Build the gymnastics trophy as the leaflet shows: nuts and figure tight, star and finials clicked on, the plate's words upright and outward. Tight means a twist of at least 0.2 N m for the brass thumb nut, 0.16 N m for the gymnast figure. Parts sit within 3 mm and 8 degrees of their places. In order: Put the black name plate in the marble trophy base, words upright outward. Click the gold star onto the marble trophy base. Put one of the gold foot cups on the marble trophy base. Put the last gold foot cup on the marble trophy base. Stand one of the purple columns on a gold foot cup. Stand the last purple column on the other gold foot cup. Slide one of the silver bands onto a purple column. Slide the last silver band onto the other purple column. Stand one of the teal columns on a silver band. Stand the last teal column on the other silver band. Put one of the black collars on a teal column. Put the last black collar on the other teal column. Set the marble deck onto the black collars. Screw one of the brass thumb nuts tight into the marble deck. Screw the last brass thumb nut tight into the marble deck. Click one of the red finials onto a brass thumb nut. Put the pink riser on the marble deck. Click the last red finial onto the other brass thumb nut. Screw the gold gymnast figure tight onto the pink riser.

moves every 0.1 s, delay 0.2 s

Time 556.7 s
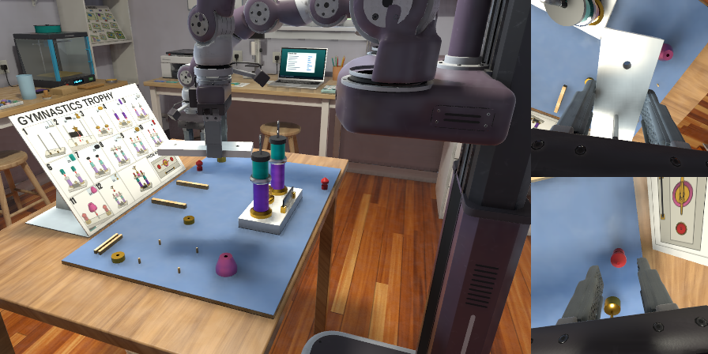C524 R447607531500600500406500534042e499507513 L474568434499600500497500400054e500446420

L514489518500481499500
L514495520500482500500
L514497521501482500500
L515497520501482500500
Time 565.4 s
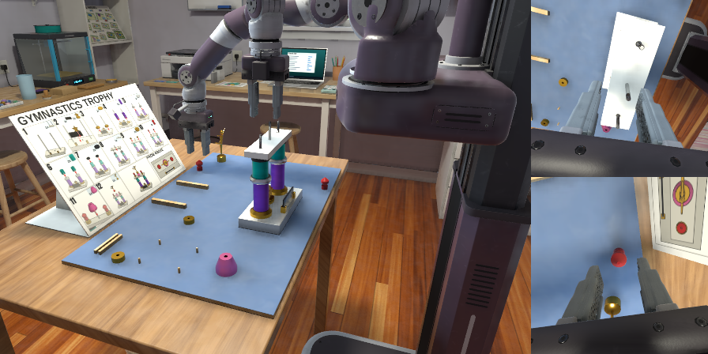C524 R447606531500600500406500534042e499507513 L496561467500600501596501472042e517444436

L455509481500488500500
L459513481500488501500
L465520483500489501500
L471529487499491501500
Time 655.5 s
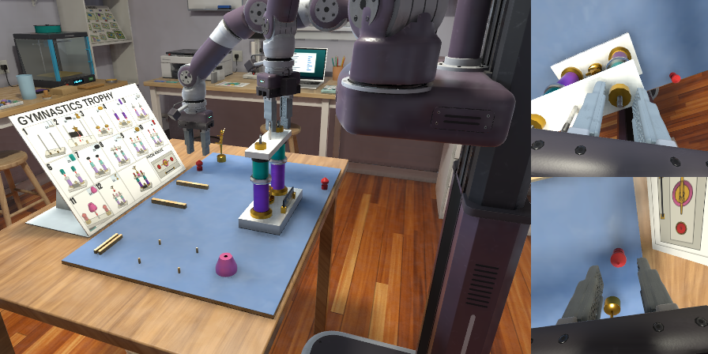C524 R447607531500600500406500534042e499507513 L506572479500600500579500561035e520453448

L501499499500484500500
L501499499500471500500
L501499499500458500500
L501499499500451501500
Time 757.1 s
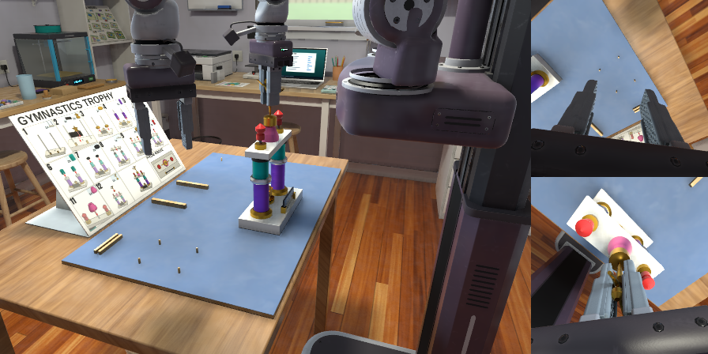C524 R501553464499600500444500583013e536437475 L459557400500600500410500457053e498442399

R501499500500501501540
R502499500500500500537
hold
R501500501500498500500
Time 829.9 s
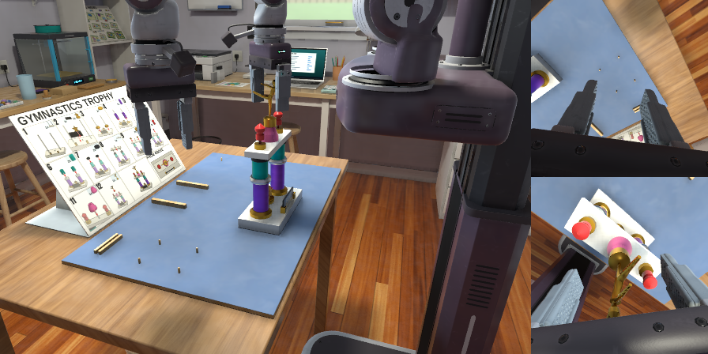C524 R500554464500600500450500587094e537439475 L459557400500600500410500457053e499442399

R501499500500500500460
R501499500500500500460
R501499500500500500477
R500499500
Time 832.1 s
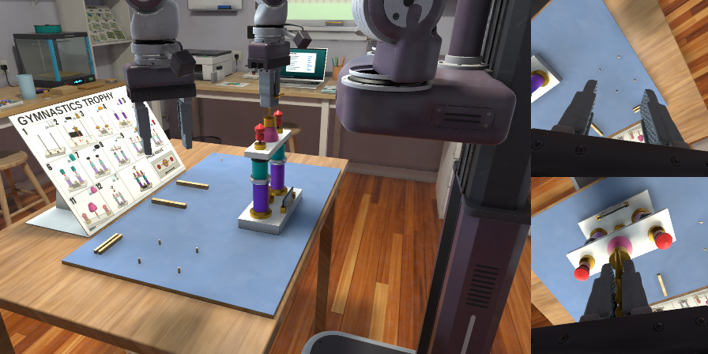C524 R500554465500600500454500411012e537439475 L458557400500600500410500457053e499442399

R502499500501446500500
R502499500500447500500
R502498501500447500500
R502498501501447500500
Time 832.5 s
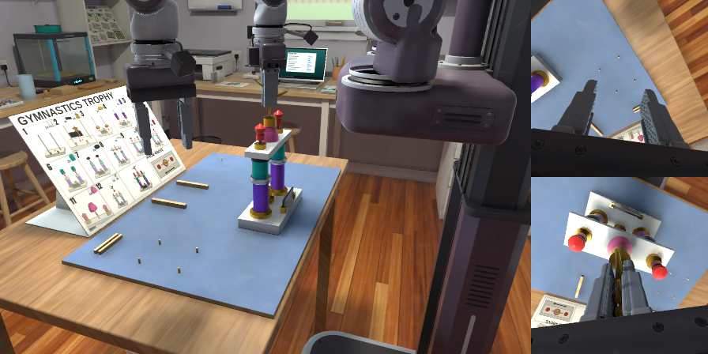C524 R500554464500600500520500402012e537439475 L458557400500600500410500457053e499442398

R502498501501447501500
R502498501500446501500
R502499501500446500500
R502499501500447500500
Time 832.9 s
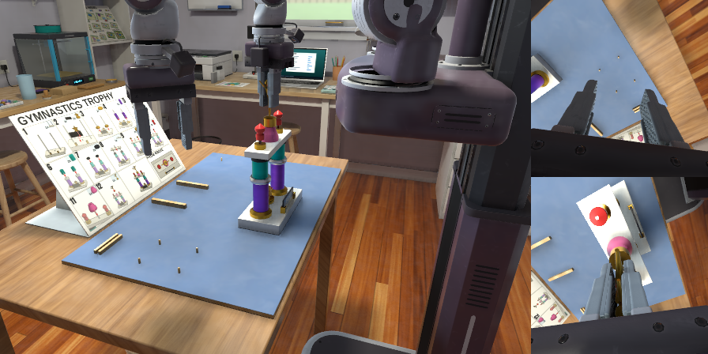C524 R500554464500600500588500452012e537439475 L458557400500600500410500457053e499442398

R502499501500447500500
R501499501499447500500
R501499501499447500500
R501499502499447501500
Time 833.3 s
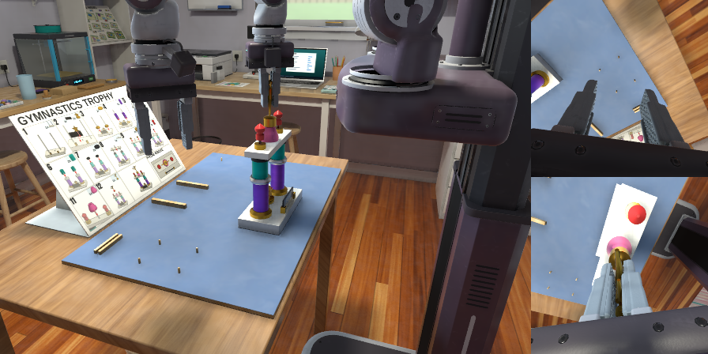C524 R500554464501600501596499527012e537439475 L459557400500600500410500457053e499442399

R501499502499446501500
R501499502500446500500
R501499502500449500500
R500499502499458500500
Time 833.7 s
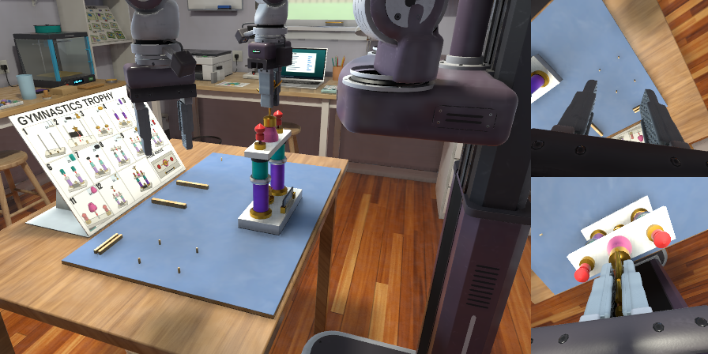C524 R501554464500600501549499587012e537439475 L459557399500600500410500457053e499442399

R500499501499469500540
R500499501499483500540
R501499501500494500540
R501499501500499500540
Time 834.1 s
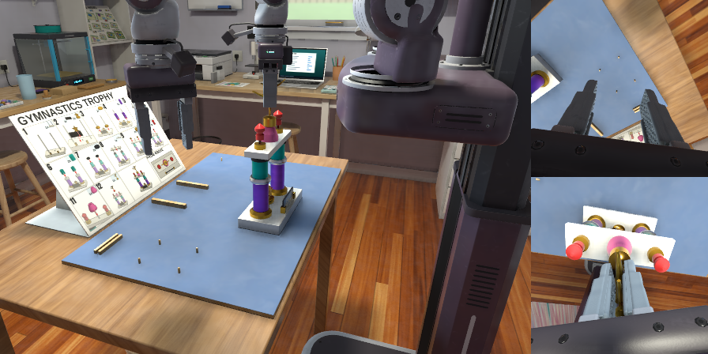C524 R500554464500600501497499600029e537439475 L459557400500600500410500457053e499442399

R502499500500500500540
hold
R502499500500502500500
R501499500500511500500
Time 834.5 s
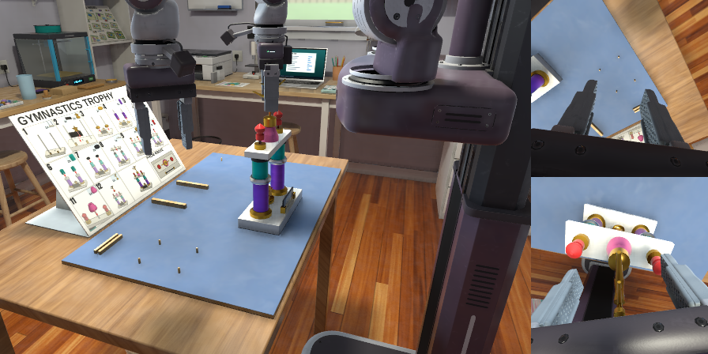C524 R500554464500600501494499600094e537438475 L458557400500600500410500457053e499442399

R501499501500522500500
R501500501500536501500
R501500501500547501500
R501499500500552500500
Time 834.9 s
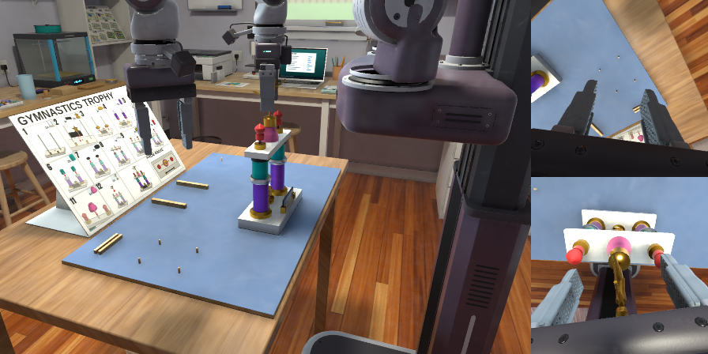C524 R500554464500600501517499599094e537439475 L458557400500600500410500457053e499442399

R501498500500553500500
R502499500500553500500
R502499500500553500500
R501499500500553501500
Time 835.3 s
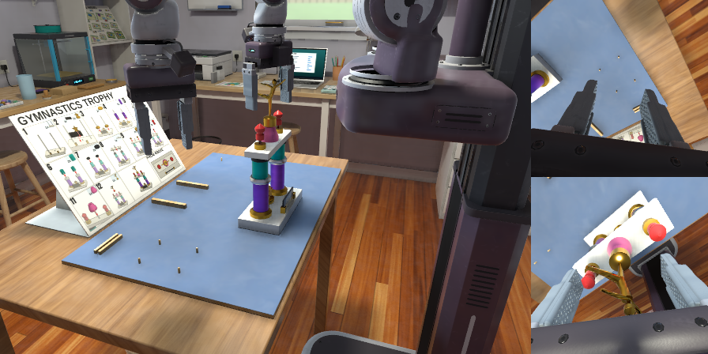C524 R500554464500600500580500560094e537439475 L459557400500600500410500457053e499442399

R501499500500552501500
R502500501500552500500
R502499501500553500500
R501499500500553500500
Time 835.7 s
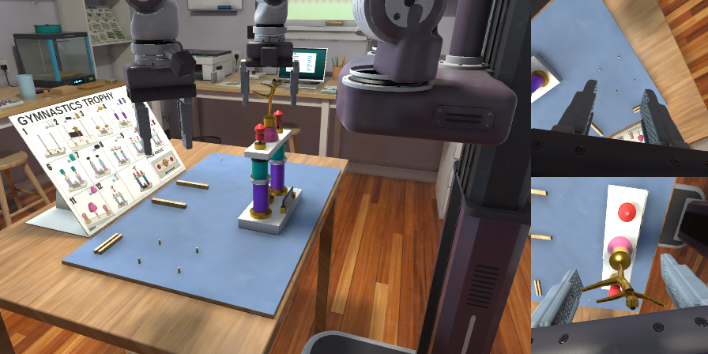C524 R500554464500600500599500487094e538438475 L459557400500600500410500457053e499442399

R501499500500552500500
R502499500500552500500
R502500501500553500500
R501500501500553501500
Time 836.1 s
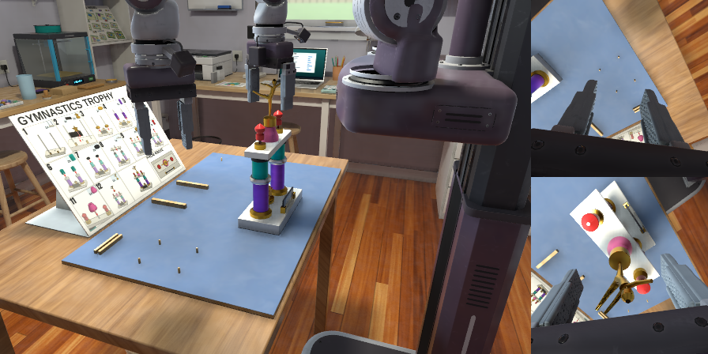C524 R500554464500600501562500422094e538439475 L459557400500600500410500457053e499442399

R501499501500553501500
R501499500499553500500
R502500500499553500500
R502500500500552500500
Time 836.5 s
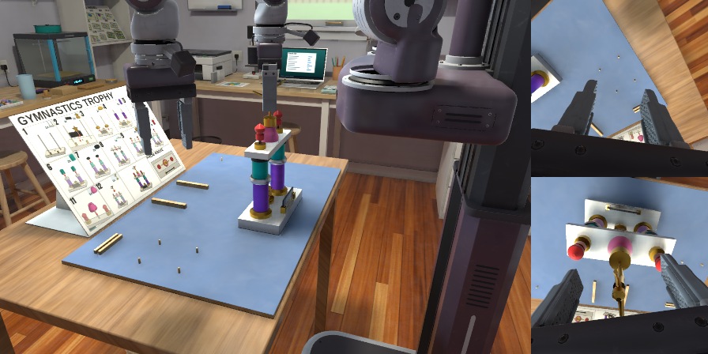C524 R500554464500600501489501401094e538439475 L459557400500600500410500457053e499442399

R502499500500552500500
R501499500500553501500
R501499501500553501500
R501499501500552500500
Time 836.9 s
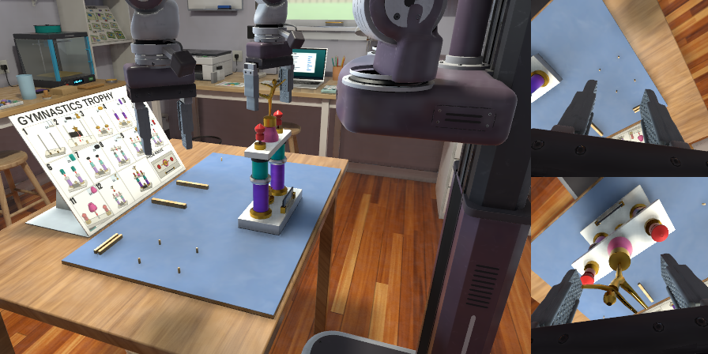C524 R500554464500600500423500437094e538439475 L459557400500600500410500457053e499442399

R501499501500552500500
R501499500500553500500
R501499500500553501500
R501499500500553501500
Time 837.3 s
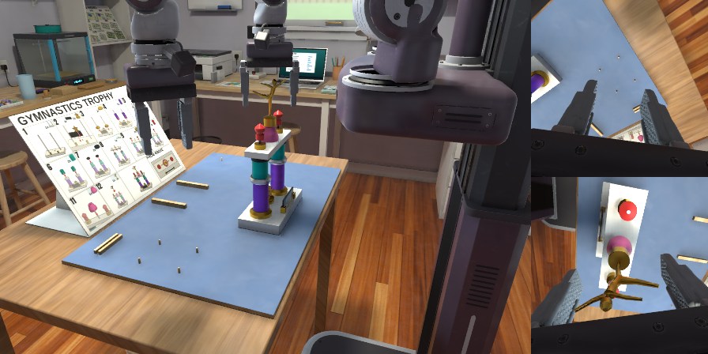C524 R500554465500600500400500509094e538439475 L459557400500600500410500457053e499442399

R502500500500551500500
R502499500500542500500
R502499501500530500500
R501499501500516501500
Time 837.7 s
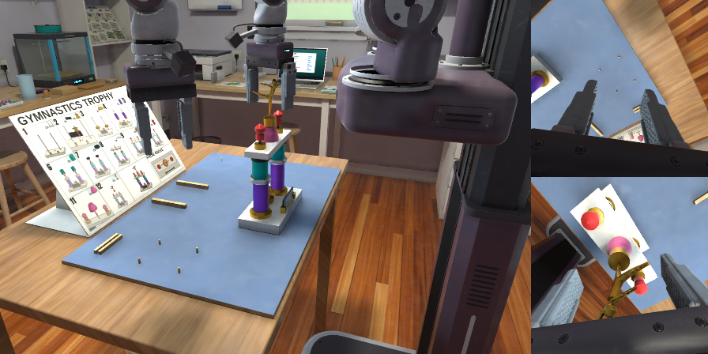C524 R500554464500600500433500574094e538439475 L459557400500600500410500457053e499442399

hold
hold
R502499500500500500460
R502499500500500500460
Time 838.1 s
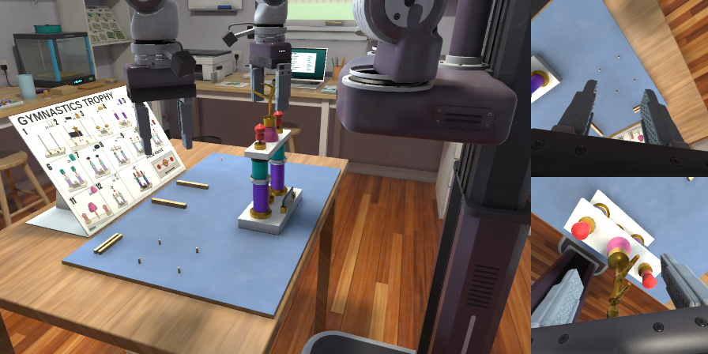C524 R500554465500600500450500587094e538439475 L459557400500600500410500457053e499442399

R501499500500500500460
R501500500500500500460
R501500500500500500460
R501500501500499500482
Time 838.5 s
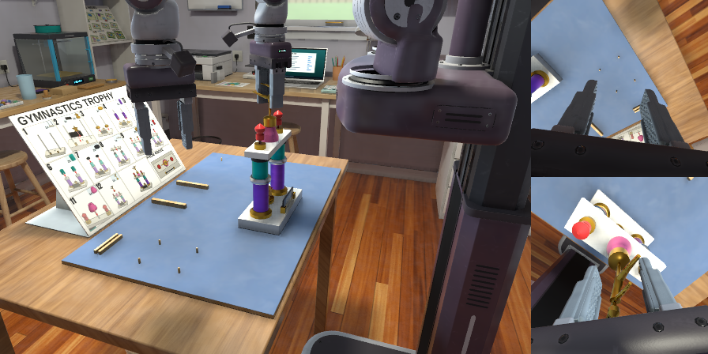C524 R500554464500600500450500587046e538439475 L459557400500600500410500457053e499442399

R500499500
R500499500500500500500
hold
hold
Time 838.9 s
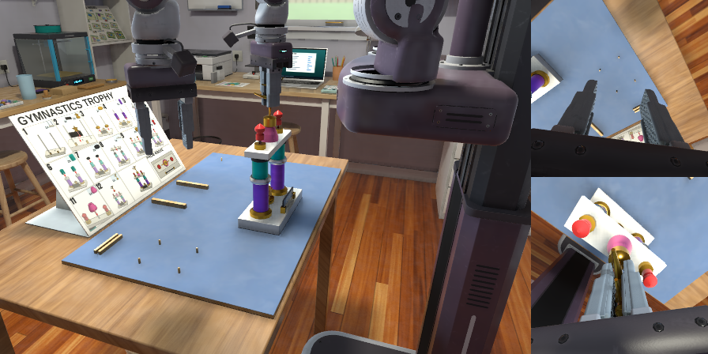C524 R501554465500600500450500586012e538439475 L459557400500600500410500457053e499442399

R499499500500489500500
R499499500500477500500
R499499500500463500500
R499499500500452500500
R500499499500447500500
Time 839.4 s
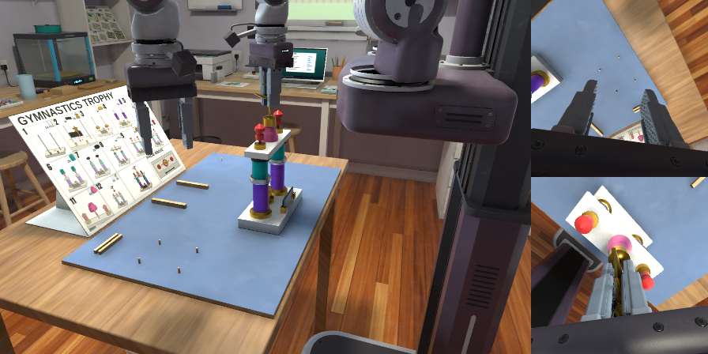C524 R501554465500600500437500578012e538439475 L459557400500600500410500457053e499442399

R500499499500447500500
R500499498500447499500
R501499498500446499500
R501499499500446500500
